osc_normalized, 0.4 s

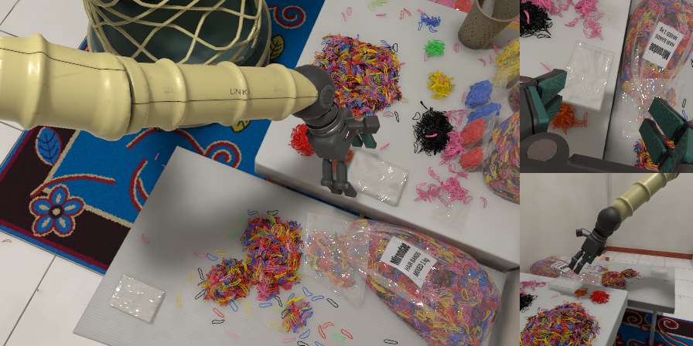R 696 171 102, 42 36 -83, 67 -74 1, 101. Camera 892 -132 892, -31 15 -94, 39 92 2

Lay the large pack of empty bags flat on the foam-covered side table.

[0.028, 0.213, -0.134, 0.000, 0.000, 0.000, -0.81]
